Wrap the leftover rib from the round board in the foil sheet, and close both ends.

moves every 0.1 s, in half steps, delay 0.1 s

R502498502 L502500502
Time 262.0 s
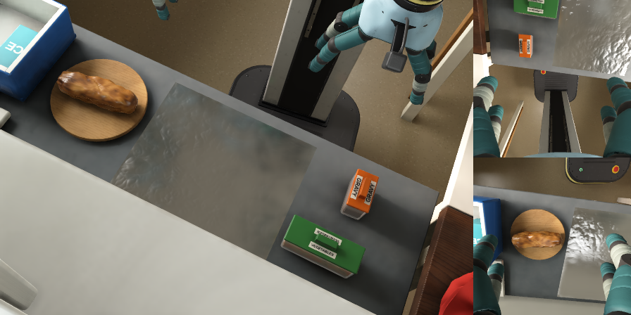C564 R477650389500600500595500469112t519434631i519566631m481566631r481434631e458596463 L557630342499600501405499531112t519566631i519434631m481434631r481566631e626607341

B504497497
B514491491
B528482482
L493502495 B539474475
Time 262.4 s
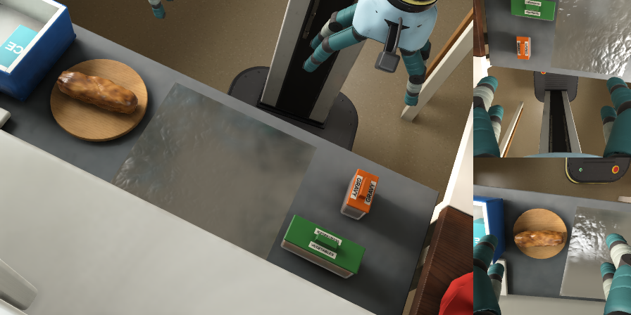C564 R474649389500600499594500467112t519434631i519566631m481566631r481434631e456596462 L554629341498600500405499532112t519566631i519434631m481434631r481566631e623607339

B545469471
B546469470
B542472473
B533479479
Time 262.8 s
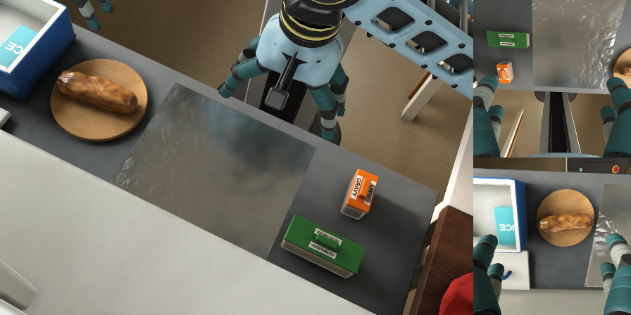C564 R450651383501600500591499459112t519434631i519566631m481566631r481434631e441596459 L525630328500600501408499540112t519566631i519434631m481434631r481566631e598607324

B519487487
hold
hold
hold
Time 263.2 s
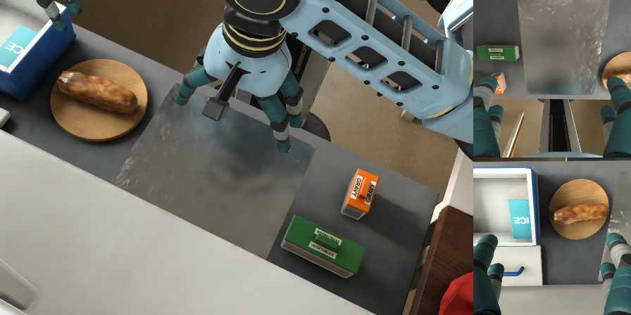C564 R442650382501600500590499456112t519434631i519566631m481566631r481434631e433596459 L516630326499600501410499543112t519566631i519434631m481434631r481566631e585607316

hold
hold
hold
hold
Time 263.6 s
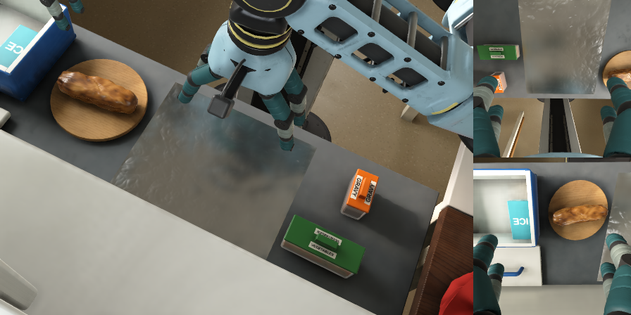C564 R443650382501600500590499456112t519434631i519566631m481566631r481434631e434596458 L516630326499600501410499543112t519566631i519434631m481434631r481566631e584607316

hold
hold
hold
hold
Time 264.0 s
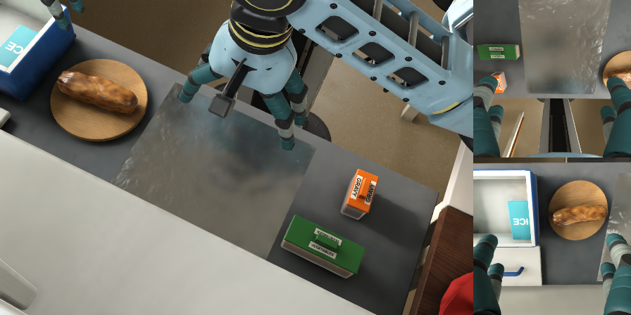C564 R443650383500600499590499457112t519434631i519566631m481566631r481434631e434596458 L517630326499600501410499543112t519566631i519434631m481434631r481566631e584607316

hold
hold
R502500504500498500500
R501506506500490498500
R495520511500474496500
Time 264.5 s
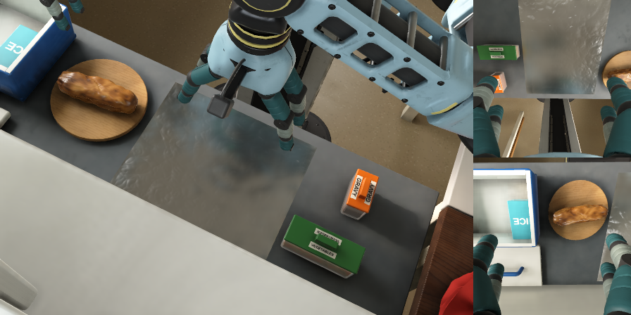C564 R443650383500600500590499457112t519434631i519566631m481566631r481434631e434596459 L516630326499600501410499543112t519566631i519434631m481434631r481566631e584607316

R494538515497452494500e481564514
R502560514495426493500e473594511
R519576506495398491500e468618498
R541584489493374493500
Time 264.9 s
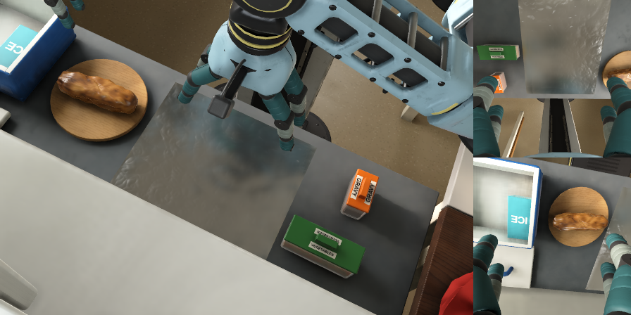C564 R441655385504600499597496477112t519434631i519566631m481566631r481434631e431605461 L516630326499600501410499543112t519566631i519434631m481434631r481566631e584607316

R561582471494356497500e463634442 Le498504500
R575572455492348503500e466624417
R583554448493350507500e473602400
R579538451493364513500e481568400
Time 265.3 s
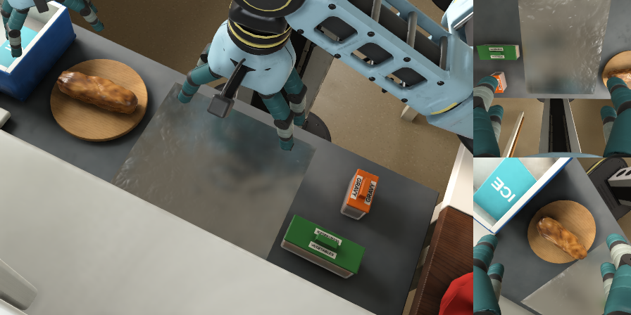C564 R448669382509600500587493549112t519434631i519566631m481566631r481434631e426625454 L516630326499600501410499543112t519566631i519434631m481434631r481566631e584607316

R564522461495392513500
R543512475497430510500e495522442
R523504487499464506500
hold
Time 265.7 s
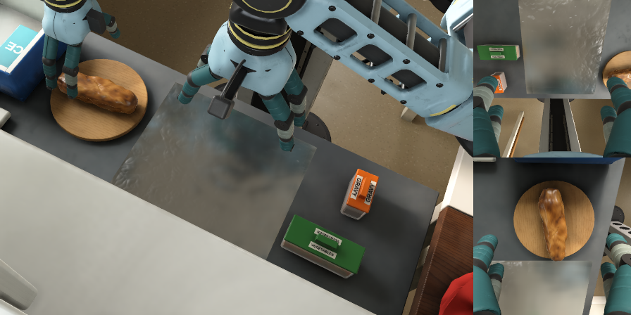C564 R459674374501600501535499593112t519434631i519566631m481566631r481434631e423634439 L517630326499600501410499543112t519566631i519434631m481434631r481566631e584607316

R504500502
hold
hold
hold
hold
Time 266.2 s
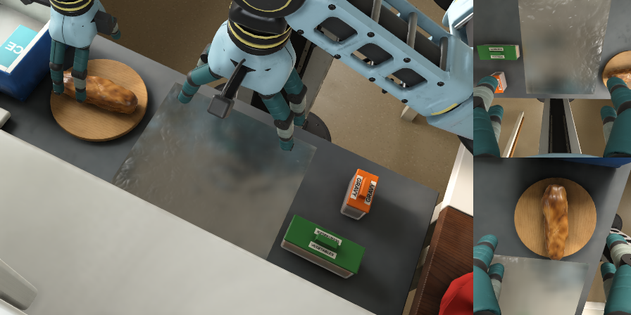C564 R459674374501600501533499595112t519434631i519566631m481566631r481434631e423634439 L516630326499600501410499543112t519566631i519434631m481434631r481566631e584607316

hold
R504498502
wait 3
R503514506500498500500t500507500i500493500m500493500r500507500
R505530509500496500500t500512500i500488500m500488500r500512500
R503548512t500511500i500489500m500489500r500511500
